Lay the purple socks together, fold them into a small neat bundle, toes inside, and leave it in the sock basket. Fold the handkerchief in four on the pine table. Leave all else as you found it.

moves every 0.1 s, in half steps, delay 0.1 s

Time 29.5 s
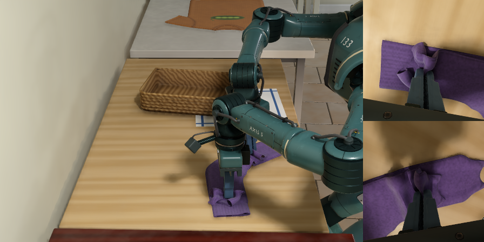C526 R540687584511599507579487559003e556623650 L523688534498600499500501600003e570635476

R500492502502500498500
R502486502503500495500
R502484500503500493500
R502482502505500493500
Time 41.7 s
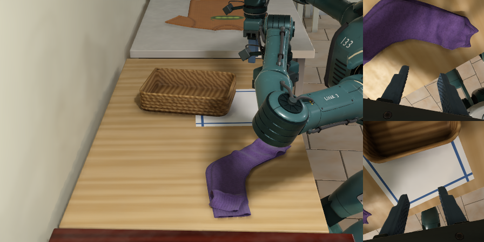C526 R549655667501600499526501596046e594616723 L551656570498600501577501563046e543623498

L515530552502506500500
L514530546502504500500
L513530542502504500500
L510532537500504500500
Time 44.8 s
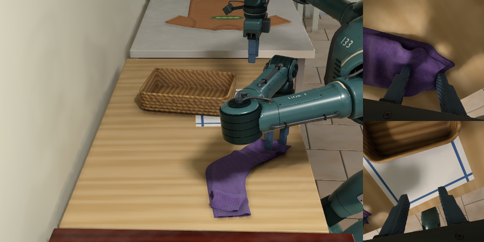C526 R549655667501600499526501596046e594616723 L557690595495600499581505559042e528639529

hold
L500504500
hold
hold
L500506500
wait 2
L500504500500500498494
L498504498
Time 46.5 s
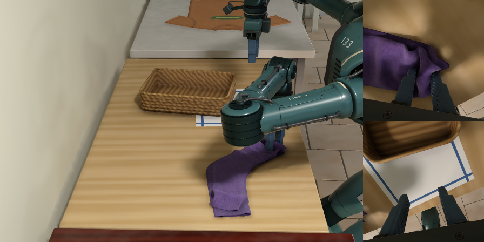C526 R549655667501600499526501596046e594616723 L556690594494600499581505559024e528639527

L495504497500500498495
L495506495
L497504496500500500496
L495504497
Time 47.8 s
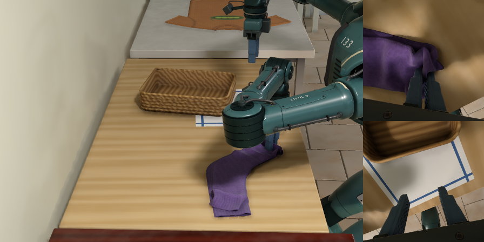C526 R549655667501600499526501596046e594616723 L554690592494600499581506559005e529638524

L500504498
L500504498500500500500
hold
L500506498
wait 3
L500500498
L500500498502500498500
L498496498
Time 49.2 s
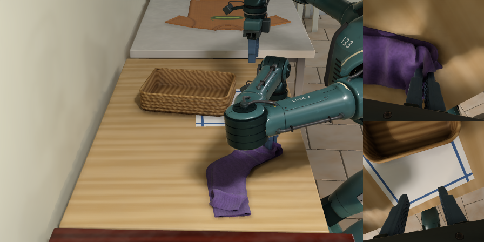C526 R549655667501600499526501596046e594616723 L553688591498600501580501559005e530638521

L491478493507498491500
L488480492506498489500
L488480490508496488500
L486480490510494488500
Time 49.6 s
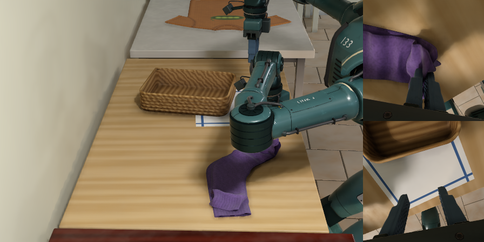C526 R549655667501600499526501596046e594616723 L551683590504600505579493560005e532636515

L486482488510494488500
L483486487510494488500
L481488487510494488500
L481490487510494488500
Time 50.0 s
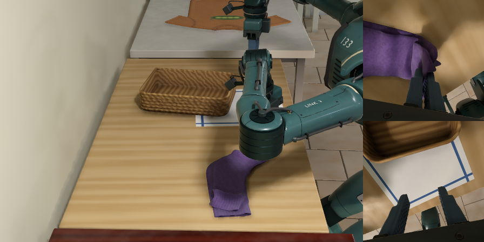C526 R549655667501600499526501596046e594616723 L548679587513598513576482563005e536636507

L482492489510494488500
L482492489510494488500
L481494487510494490500
L481494485510494490500
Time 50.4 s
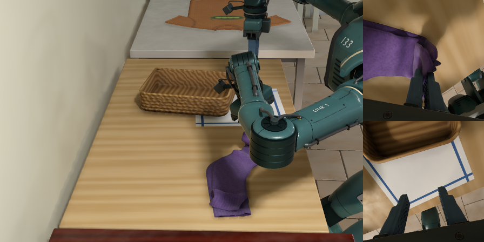C526 R549655667501600499526501596046e594616723 L544677584521595522571470564005e541636500

L481494487508494490500
L486498488507496493500
L488500490505498493500
L493500493503498495500
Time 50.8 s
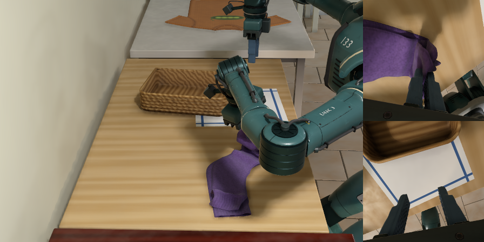C526 R549655667501600499526501596046e594616723 L540676581526592529566461565005e545637495

L495500497504498497500
hold
hold
hold
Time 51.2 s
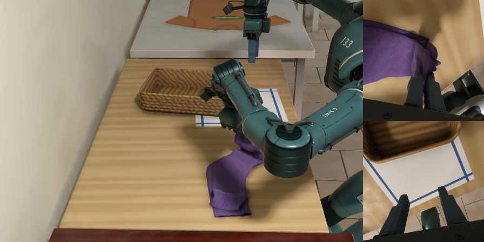C526 R549655667501600499526501596046e594616723 L539676580528591531564458564005e546637494

L500498500
L498498498502498498500
L493500493503498495500
L490502490505496495500
L489502486509494492500
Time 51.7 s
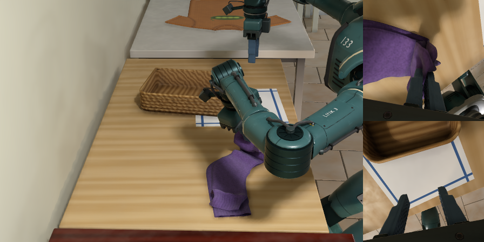C526 R549655667501600499526501596046e594616723 L539676580529590533563457564005e547637493

L489504484509494492500
L487506484509496492500
L485504486509494492500
L489506486510494490500
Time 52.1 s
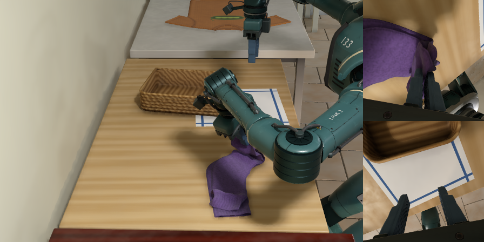C526 R549655667501600499526501596046e594616723 L536677576532586539558450564005e551638489

L489506486510494490500
L490508488509494492500
L490508490509494494500
L492512489509496492500
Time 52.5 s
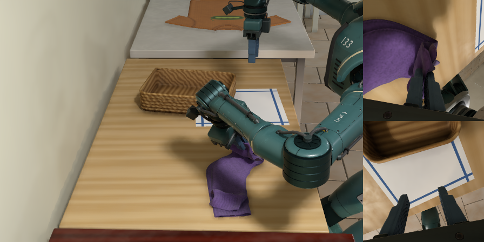C526 R549655667501600499526501596046e594616723 L534678573535581547552441562005e554639486

L492514487509496492500
L492516489507494493500
L492516489507494495500
L494516491507496495500
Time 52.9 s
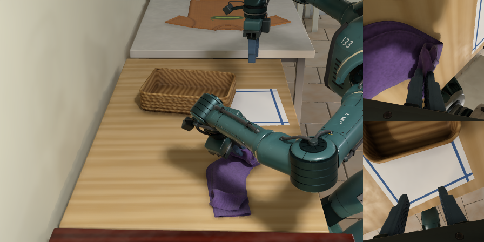C526 R549655667501600499526501596046e594616723 L532681571538576553546435560005e557639484

L495512493507498495500
L497508496504498497500
L500506498502498498500
hold
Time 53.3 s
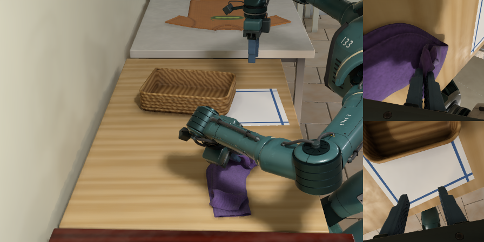C526 R549655667501600499526501596046e594616723 L531684569539572558543431558005e559640483

hold
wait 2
L498500498
L497500496
L495500493
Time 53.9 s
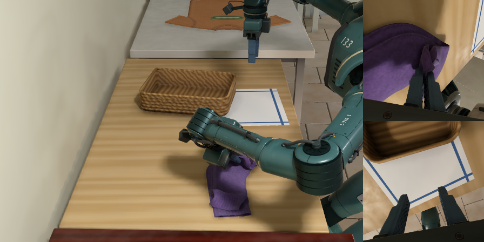C526 R549655667501600499526501596046e594616723 L531685569539572558542430558005e559640483

L494502491
L494502491
L494502491502500500500
L492502489
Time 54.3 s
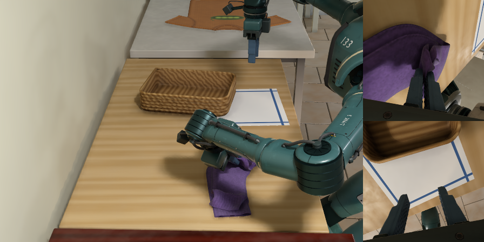C526 R549655667501600499526501596046e594616723 L530685567539572558542430558005e559640483

L492502489
L495502493
L497502496500500500514
L500500498500500500505
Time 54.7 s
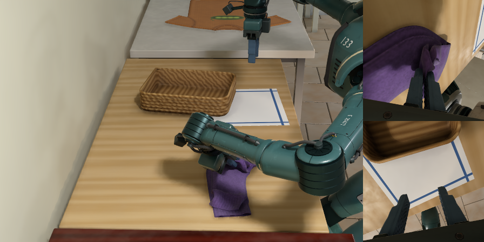C526 R549655667501600499526501596046e594616723 L528685565539571559543430557005e560640483

L500500498
L500500500500500500497
L500500500
hold
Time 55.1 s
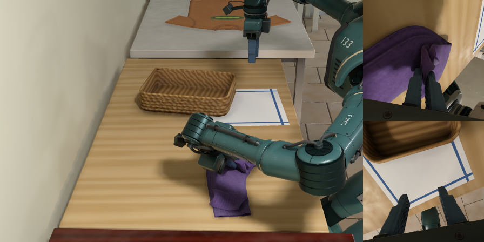C526 R549655667501600499526501596046e594616723 L528685565539571559543430557008e560640483

L500500500500500500511
hold
hold
hold
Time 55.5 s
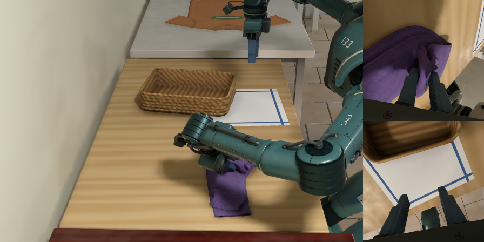C526 R549655667501600499526501596046e594616723 L528685565539571559543430557019e560640483

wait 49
L500500498498500500500
L497500496
L495500495496500503500
L492500491493500505500
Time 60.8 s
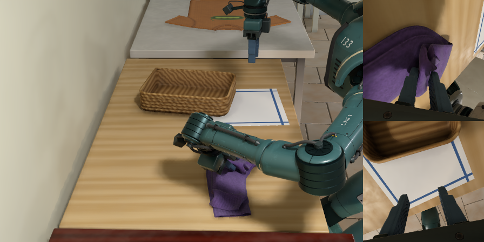C526 R549655667501600499526501596046e594616723 L528685564538572558543431558019e560640483

L492500487491500508500
L489500484489500508500
L487500482487500508500
L484498480487500508500
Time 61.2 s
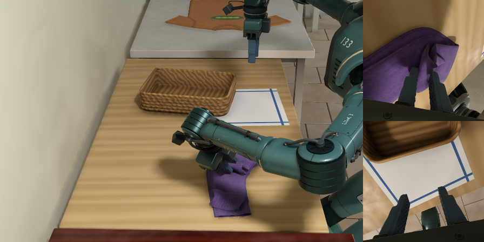C526 R549655667501600499526501596046e594616723 L525685561534578552546438563019e560639482

L484500480488500510500
L484500478486500511500
L486500478486500511500
L484500480486500511500
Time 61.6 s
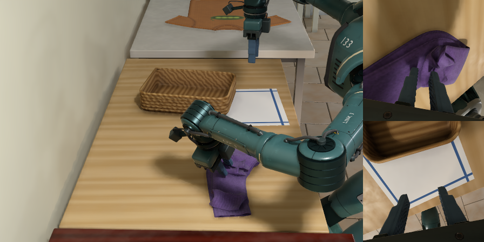C526 R549655667501600499526501596046e594616723 L522685557528585544551448569019e560638482

L486500480486500511500
L487500482486500511500
L489498486485498509500
L492494489487496508500
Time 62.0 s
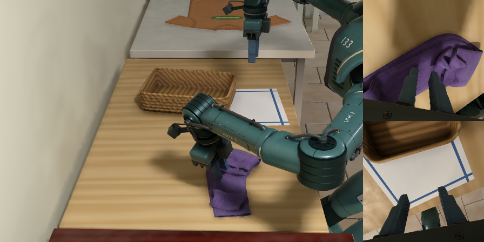C526 R549655667501600499526501596046e594616723 L519685553521592534554460574019e560637482

L492488489489496508500e498486500
L492484489489496506500
L492480491489494506500
L495480493491494508500
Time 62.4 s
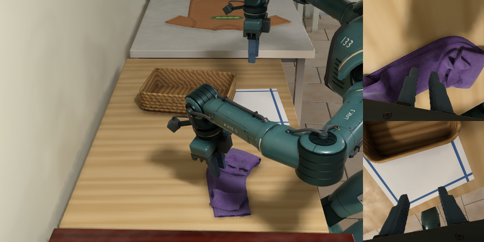C526 R549655667501600499526501596046e594616723 L517682550515595526553470579019e559635482

L497482494493496505500
L499486496494498503500
L500490500496500503500
L500494500
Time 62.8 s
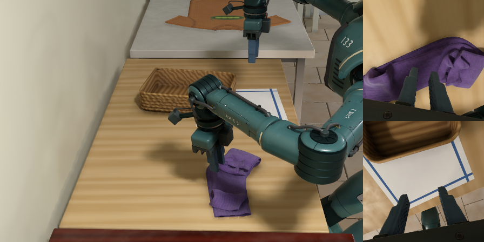C526 R549655667501600499526501596046e594616723 L517678549511597522552476582019e559634482

L500498500498500500500
hold
hold
hold
L499498496500498500500
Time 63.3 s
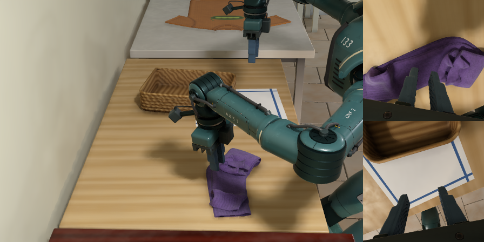C526 R549655667501600499526501596046e594616723 L517678549510597521552477582019e559634483

L501498492498494500505
L503496483494488503500
L506494475492482503510
L507494468492476503500
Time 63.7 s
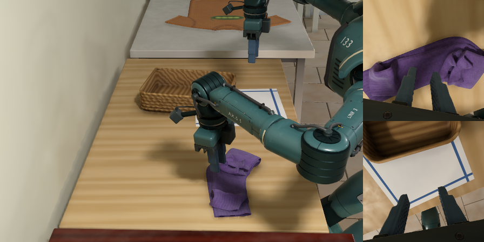C526 R549655667501600499526501596046e594616723 L517677547508598519547480586028e560633482

L508496464490474504505
L508498462489474504500
L508500464489476504500
L508502466492478503500
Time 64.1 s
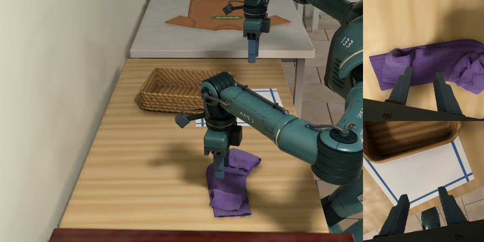C526 R549655667501600499526501596046e594616723 L519676539502599512530488595034e566632478

L509506468494480501504
L509510468494482501500
L509514468494482501500
L509520470496484501500
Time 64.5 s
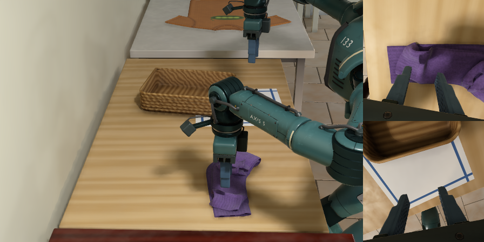C526 R549655667501600499526501596046e594616723 L521678532499600508516493599038e572630475

L507524470496484501504
L507526472496486501500
L506524479496488501500
L504516487498492500500
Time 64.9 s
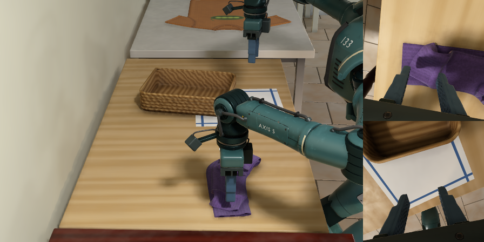C526 R549655667501600499526501596046e594616723 L523683526498600504504496600042e577629473

L501510494500496500500
hold
hold
hold
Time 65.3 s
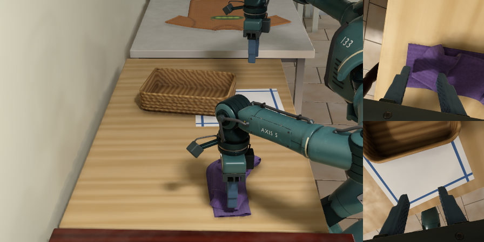C526 R549655667501600499526501596046e594616723 L524685525498600504501496600042e579629472

L500504500500498500496
L498512498
L498518498
L498518500
L498518500
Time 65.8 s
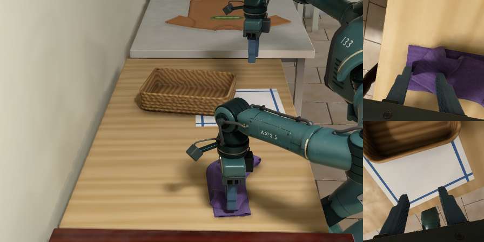C526 R549655667501600499526501596046e594616723 L523687524498600504500496600038e579629472

L498518500
L498516500
L498510500
L500508500
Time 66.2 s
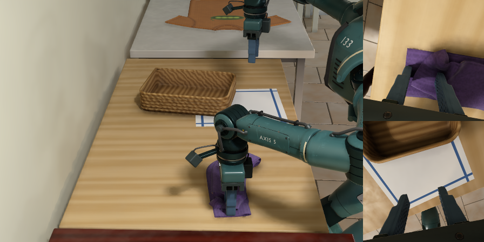C526 R549655667501600499526501596046e594616723 L523690525498600504500496600038e578630473

hold
hold
L500506500
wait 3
L500504500
hold
hold
L498506500500502498496
L498506502
L499504504500500500493
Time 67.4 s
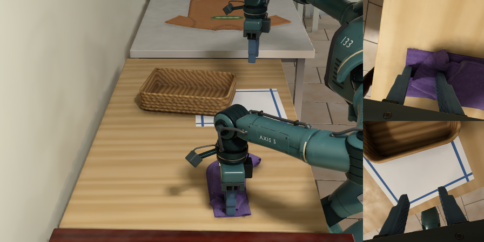C526 R549655667501600499526501596046e594616723 L523690525498600504501496600038e578630473

L501504506
L501506506500500500495
L501506506
L501504504500500500496
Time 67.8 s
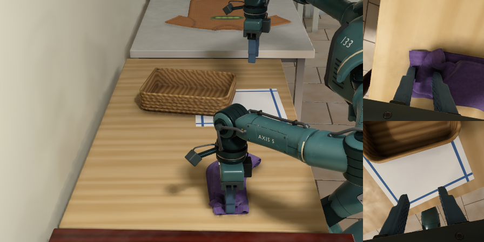C526 R549655667501600499526501596046e594616723 L523690526498600504501497600026e577630473

L501504506
L501506506500500500496
L501506506
L501504504500500498496
